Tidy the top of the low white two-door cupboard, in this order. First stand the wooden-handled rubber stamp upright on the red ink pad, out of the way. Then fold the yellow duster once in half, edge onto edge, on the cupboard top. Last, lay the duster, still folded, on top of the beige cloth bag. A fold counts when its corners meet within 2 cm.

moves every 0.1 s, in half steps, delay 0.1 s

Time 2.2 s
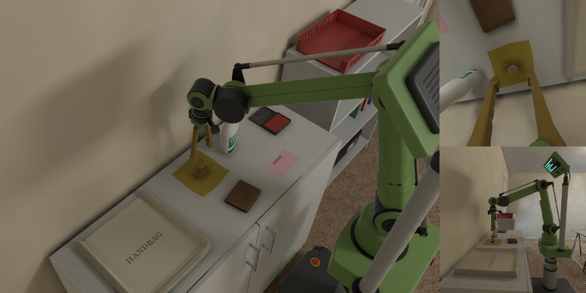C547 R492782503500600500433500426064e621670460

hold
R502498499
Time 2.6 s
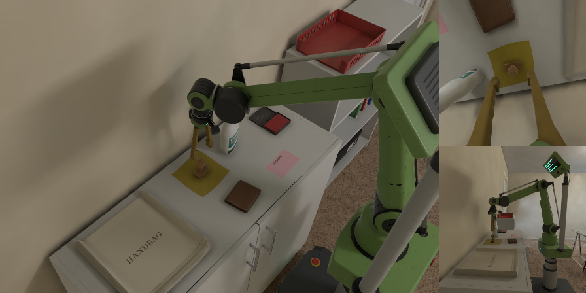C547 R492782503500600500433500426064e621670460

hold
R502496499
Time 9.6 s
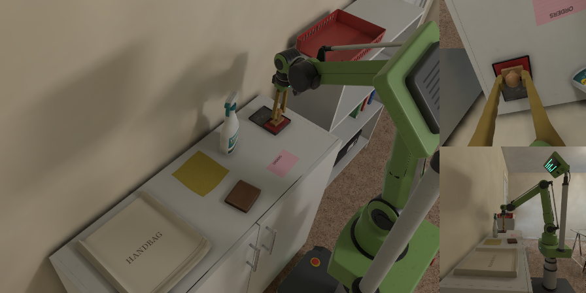C547 R568797570500600500431500427043e642666467

hold
hold
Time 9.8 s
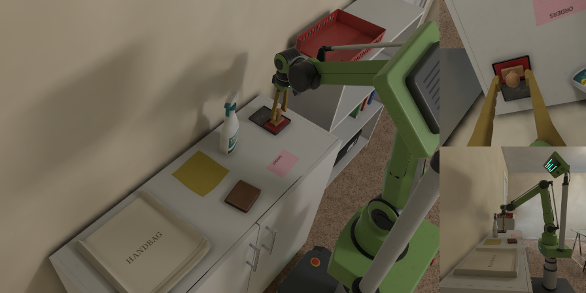C547 R568797570500600500431500427056e642666467

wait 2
R502470499
R501442496
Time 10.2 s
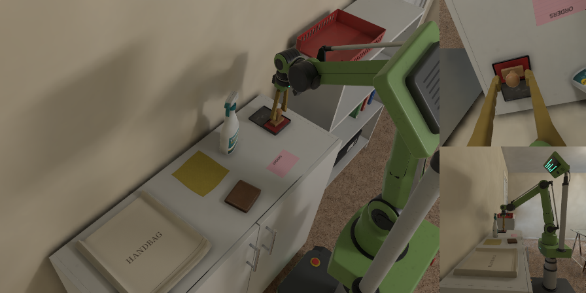C547 R568797570500600500431500427056e643666467

R494424484502506501500
R485426466504514501461
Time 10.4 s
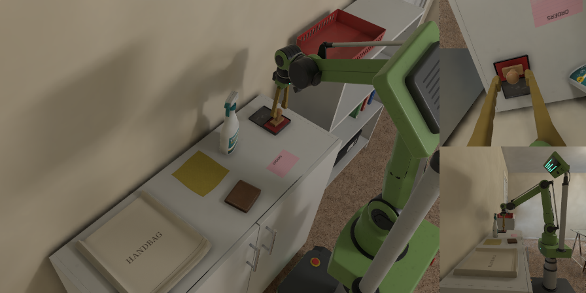C547 R568792569500600500431500427056e644666465

R473450438506524502500
R462478416508532502500
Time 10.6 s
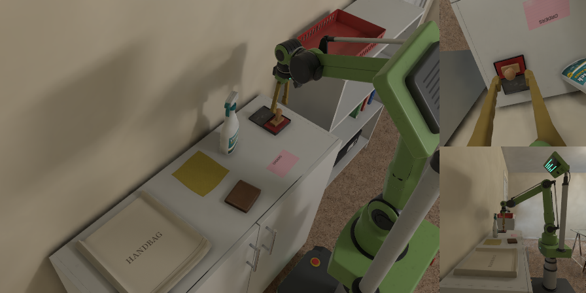C547 R567784566500600501428501430056e647665460

R455496405508536502500
R454498401508538502500
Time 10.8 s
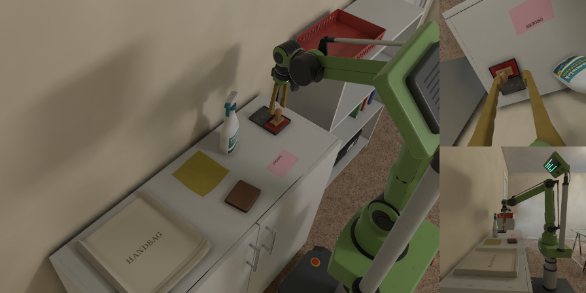C547 R563782558500600504421503439043e651665454

R454498401506538502500
R453498398506538502500
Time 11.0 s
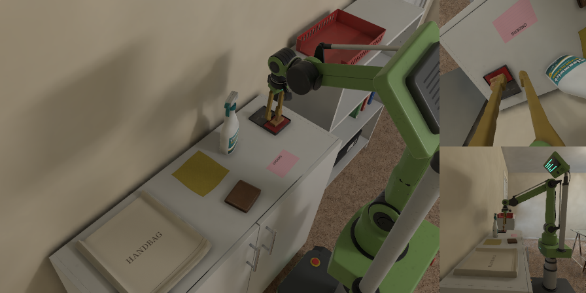C547 R558782548501600507413504451026e654664450

R454498401506538502500
R452498400508538502500
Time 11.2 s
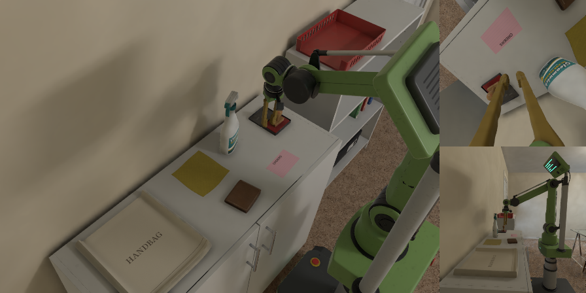C547 R553782538502600510407505463017e657664448

R448500409506538502500
R443502418505538504500
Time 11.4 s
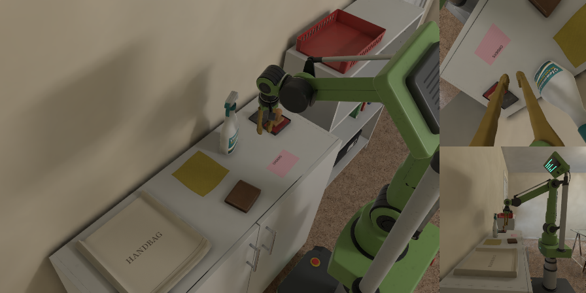C547 R548782528503599513403506477017e659664447

R434504428505538504500
R427504437506538502500
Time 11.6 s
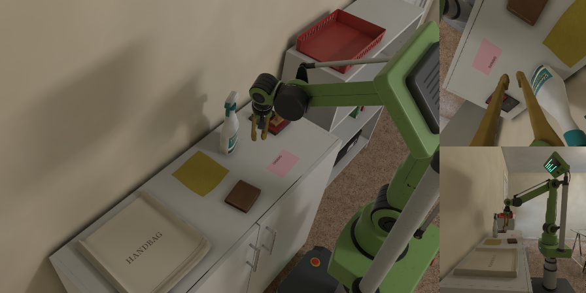C547 R542782519505599515401506490017e658664448

R421508451506538502500
R414510460506538502500
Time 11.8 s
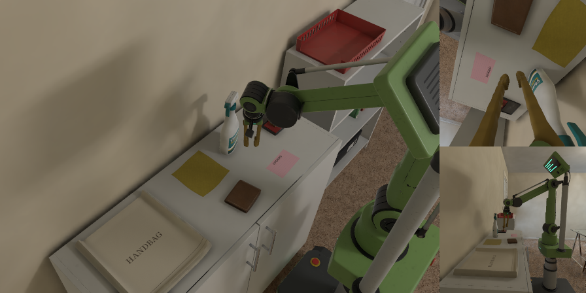C547 R535782513507598517400506504017e653664450

R409510471506538502500
R401512481506538502500
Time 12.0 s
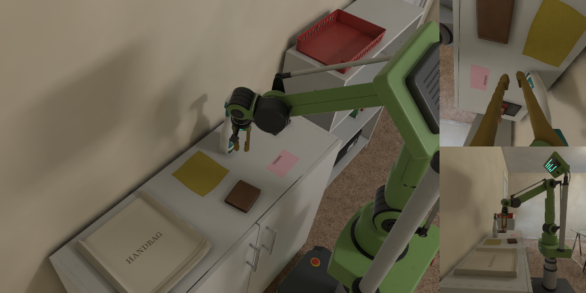C547 R526784508509598519402505518017e645665452

R397512488506538502500
R394514492507538504500
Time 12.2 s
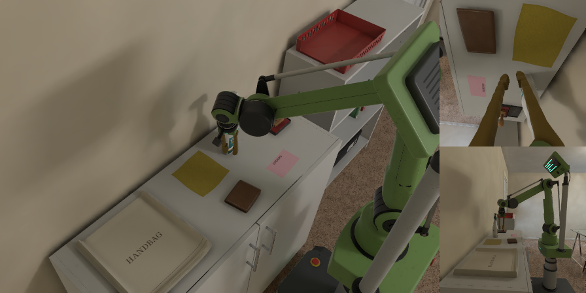C547 R516785506512597520405505532017e634666455

R398516493508538502500
R401518498508536502500
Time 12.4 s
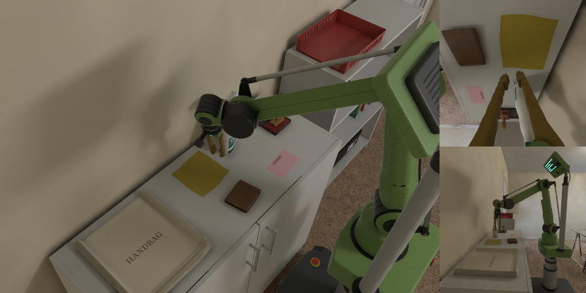C547 R504787506514597521411503545017e623669457

R405528510506528502500
R422536518503518503500
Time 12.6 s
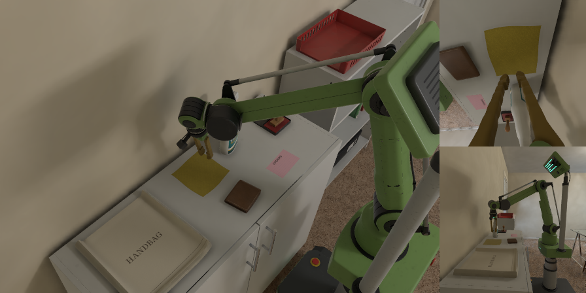C547 R494789505517596522418502557017e612673459

R445536523501508502500
R467528521
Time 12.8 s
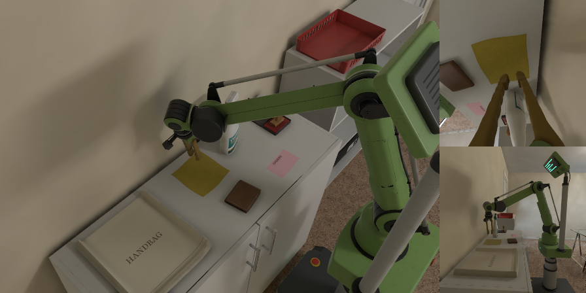C547 R485793507518596522422501563017e602677461

R486514511
hold
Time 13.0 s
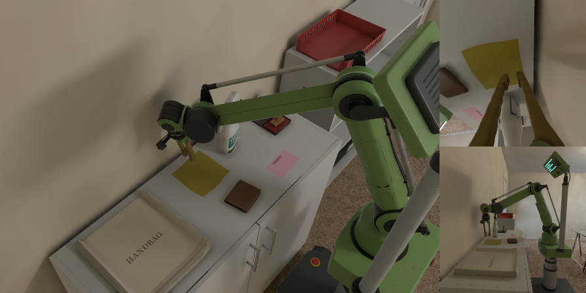C547 R481796510518596521423501563017e597680463

R501496498
hold
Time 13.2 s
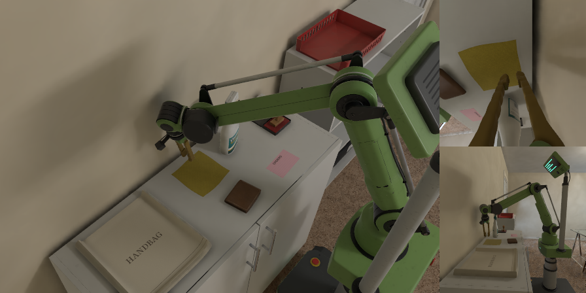C547 R480797510518596521423500563017e597680463

hold
hold
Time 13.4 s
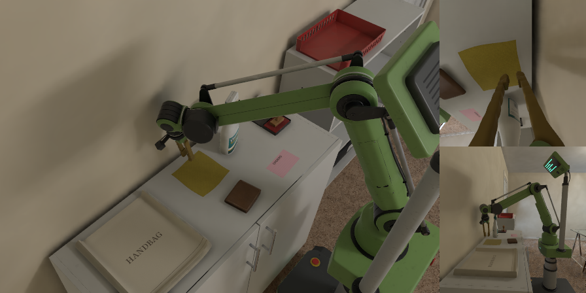C547 R480797510518596521423500563017e597680463

R495522503
R486544506
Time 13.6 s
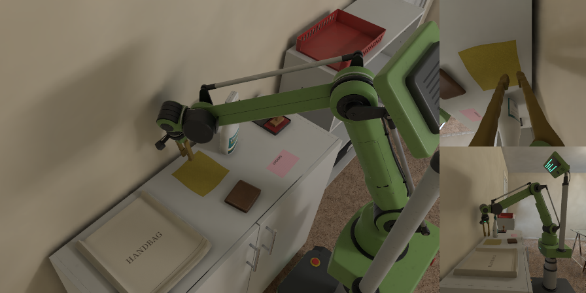C547 R480797510518596522422500563017e597680463

R483554509
R490546505
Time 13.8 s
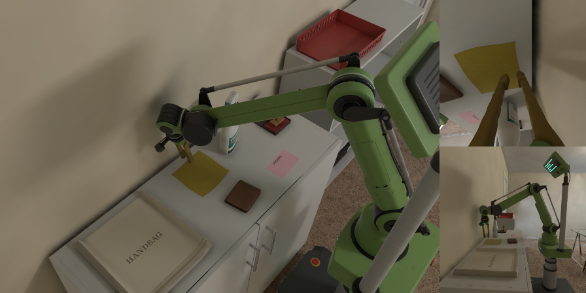C547 R478801511518596522422500563017e594682464

R495538503
R498530499
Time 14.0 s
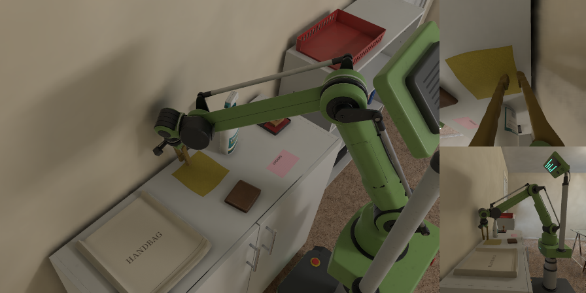C547 R477807512518596522422500563017e591684465

R500516500
hold
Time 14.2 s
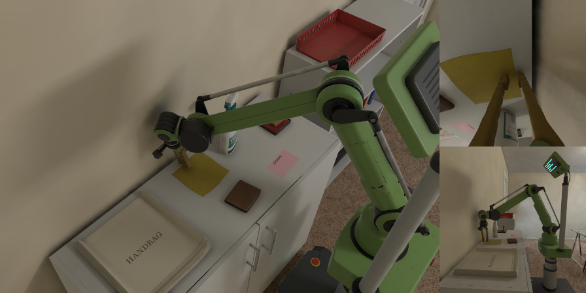C547 R477810512518596522422500563017e589685465

hold
R502500499500502500492
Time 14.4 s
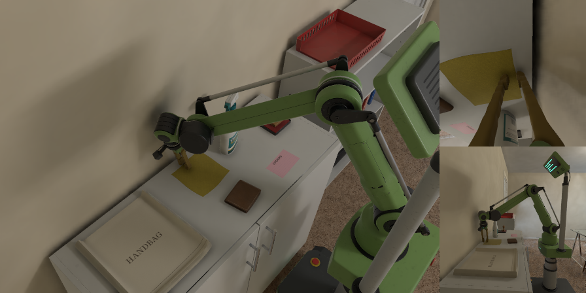C547 R477811512518596522422500563017e588685465

R503502497500502500483
R503502497
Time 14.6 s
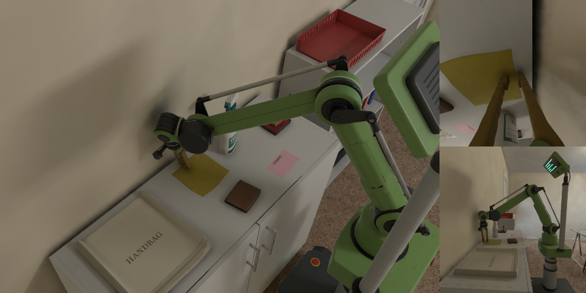C547 R477811512518596521423500564017e588685465

R503502497
R503502497
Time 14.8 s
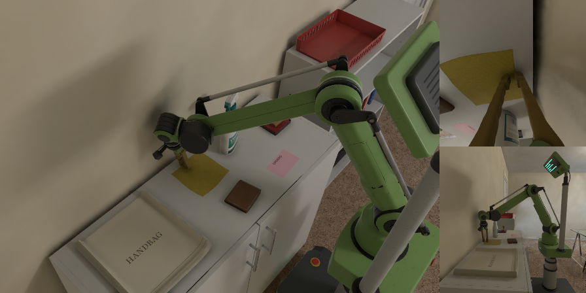C547 R477811512518596521423500564007e588685465

R503502497
hold
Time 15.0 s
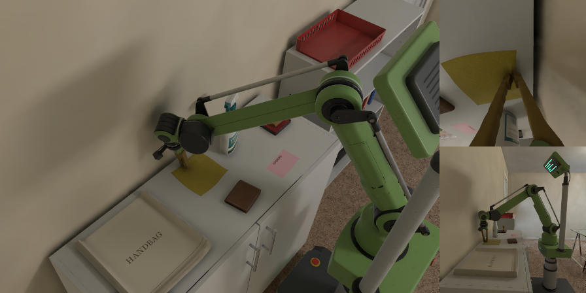C547 R477811512518596521423500564002e588685465

hold
hold
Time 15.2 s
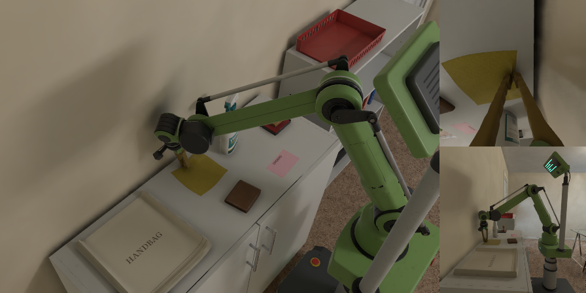C547 R477811512518596521423500564002e589685465

R503498497509500505500
R504494495518500510500
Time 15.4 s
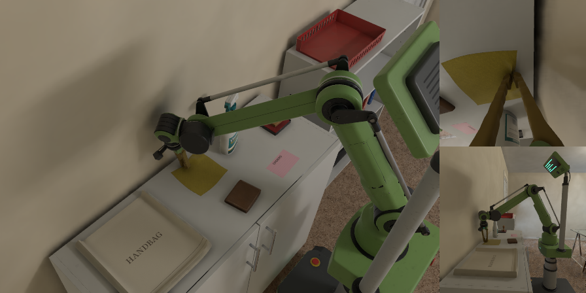C547 R477811512518596522423500564002e589685465

R506490493527502514500
R506486495531502515500
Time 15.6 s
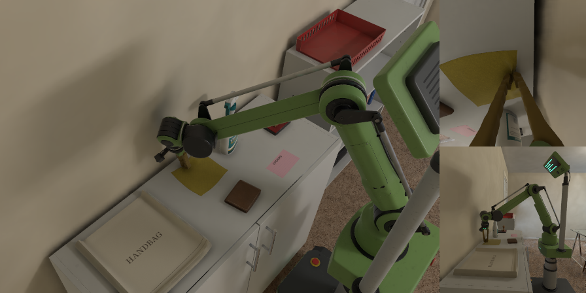C547 R478811511514595529423492564002e590684463

R506484493535502517500
R504484493537504517500
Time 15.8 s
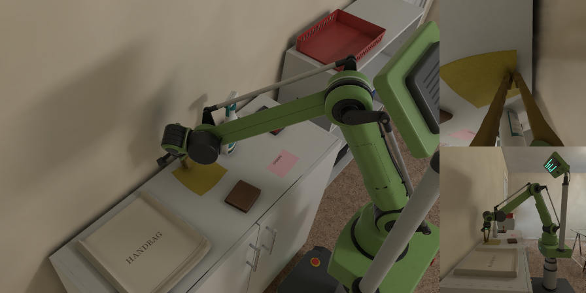C547 R478809511509591539425480563002e593682461

R507486492534504518500
R507486492534504520500
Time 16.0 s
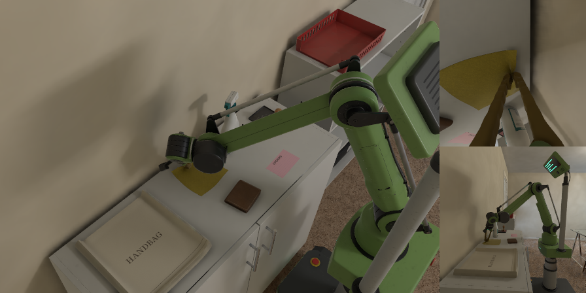C547 R478808510504586551428467561002e595680458

R507486492531504524500
R507488492530504526500
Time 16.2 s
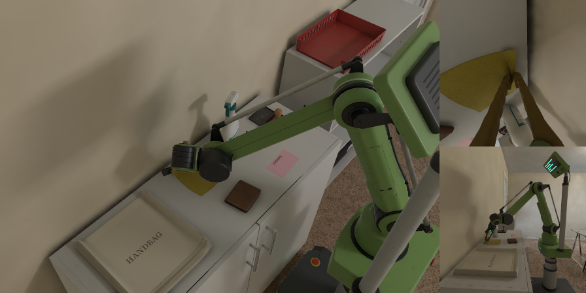C547 R479807510498580561431455557002e597679455

R509492492530504526500
R509492492530504526500
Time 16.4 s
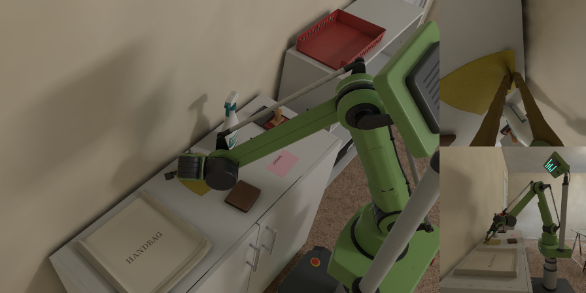C547 R480806509492572569437443553002e598679453

R507492492530506526500
R509492492528506525500
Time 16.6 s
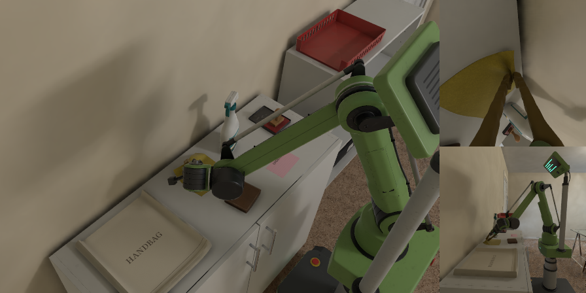C547 R481806509487564576444432547002e598679451

R510490488528504525500
R514488489527504527500
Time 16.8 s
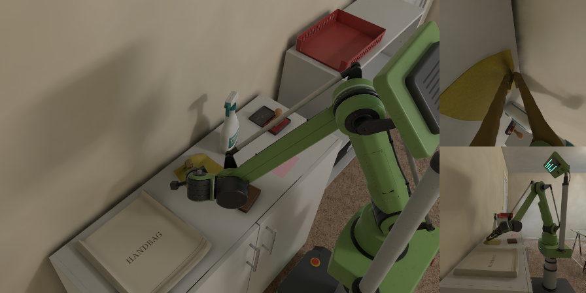C547 R481805508483554582451423541002e596679450

R515488486527504529500
R517486486524502526500
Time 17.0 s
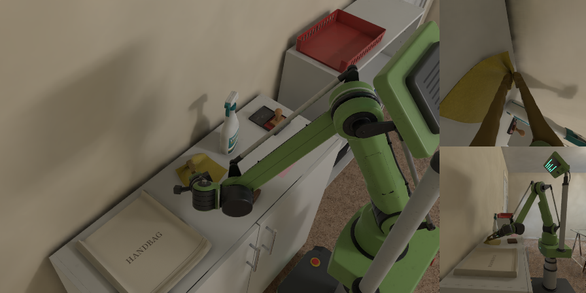C547 R483804507479544587460415533002e595680448

R523480480517500520500
R528476477509498511500
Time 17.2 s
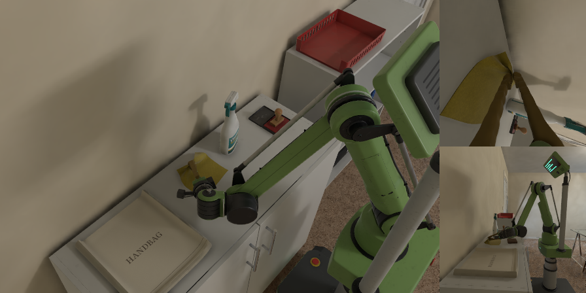C547 R484803505475535590468409526002e592682446

R522482483
R509492492
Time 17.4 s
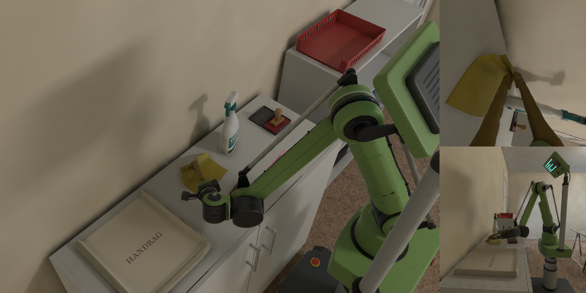C547 R487800503473532591471407524002e594681445

hold
hold
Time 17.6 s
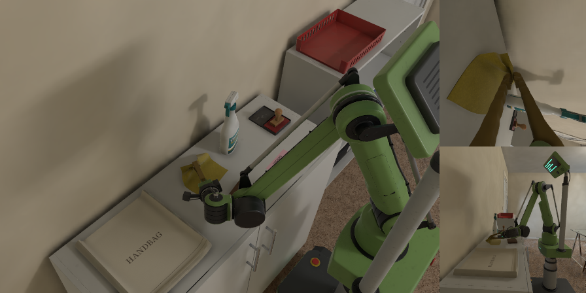C547 R487800503474532591471407524002e595680445

hold
hold
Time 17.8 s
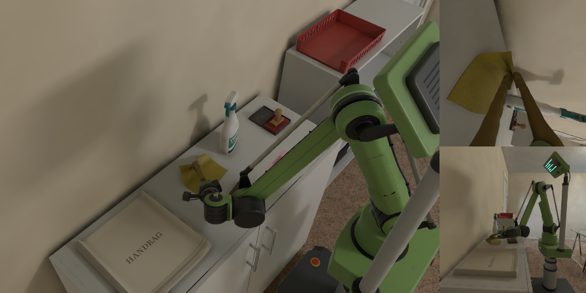C547 R487800503474532591471407524002e595680445

hold
hold
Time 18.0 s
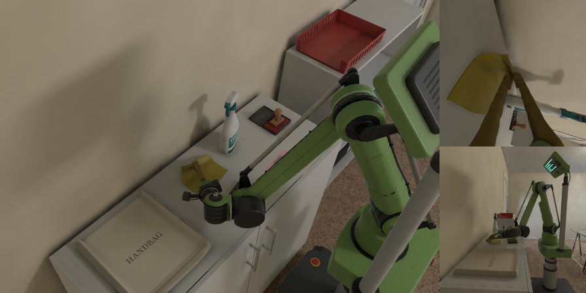C547 R487800503474532591471407524002e595680445

hold
hold
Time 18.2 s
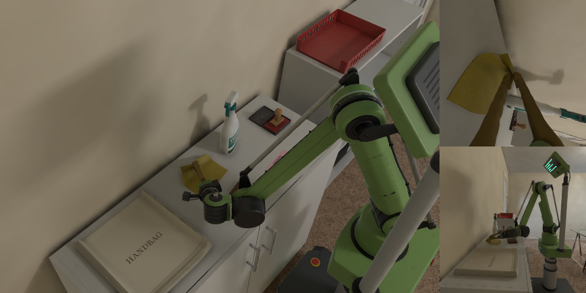C547 R487800503474532591471407524002e595680445

hold
hold
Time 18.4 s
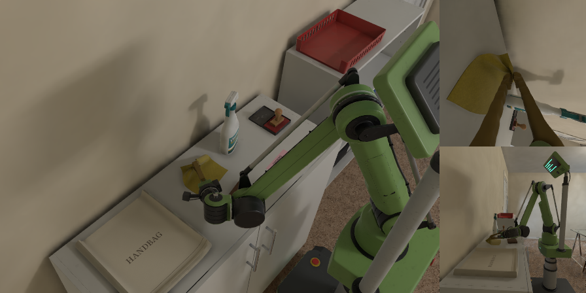C547 R487800503474532591471407524002e595680445

hold
hold
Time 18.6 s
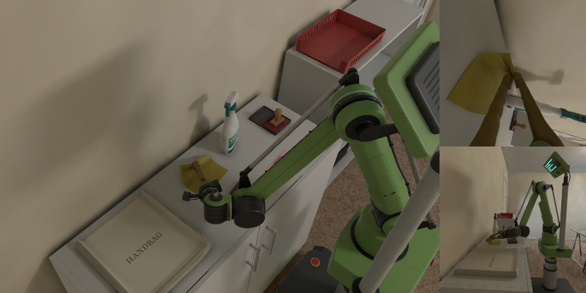C547 R487800503474532591471407524002e595680445

hold
hold
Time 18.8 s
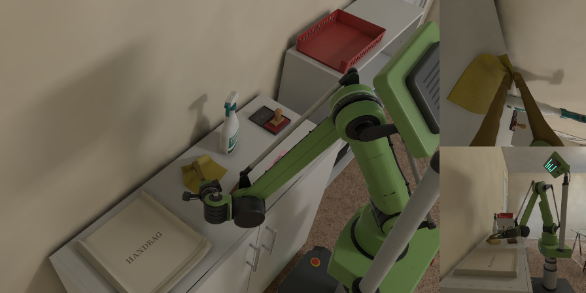C547 R487800503474532591471407524002e595680445

hold
hold
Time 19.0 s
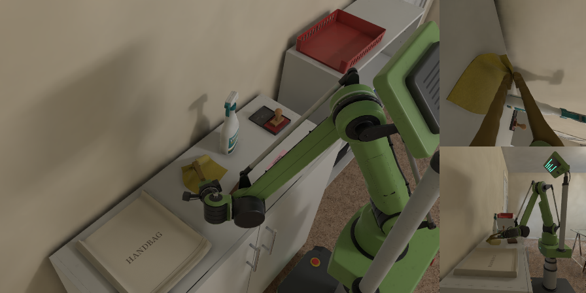C547 R487800503474532591471407524002e595680445

hold
hold
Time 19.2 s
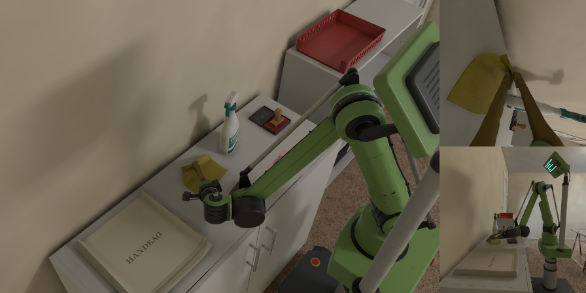C547 R487800503474532591471407524002e595680445

hold
hold
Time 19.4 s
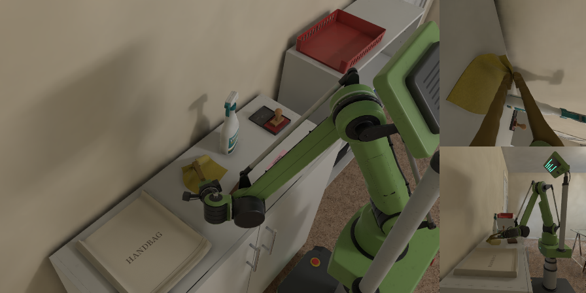C547 R487800503474532591471407524002e595680445

hold
hold
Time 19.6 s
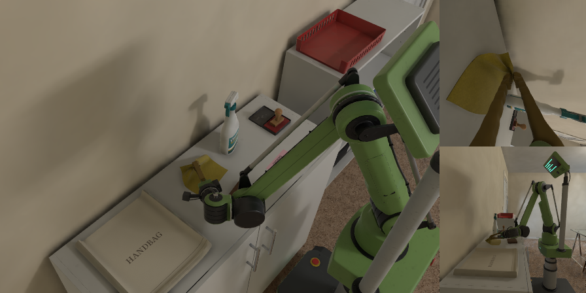C547 R487800503474532591471407524002e595680445

hold
hold
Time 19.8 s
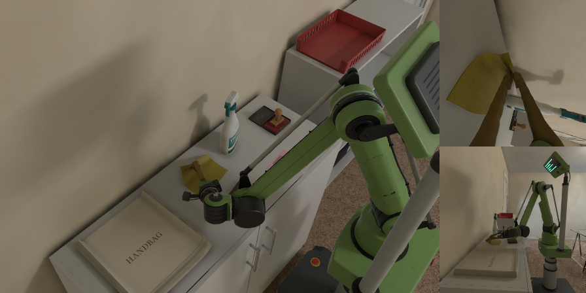C547 R487800503474532591471407524002e595680445

hold
hold
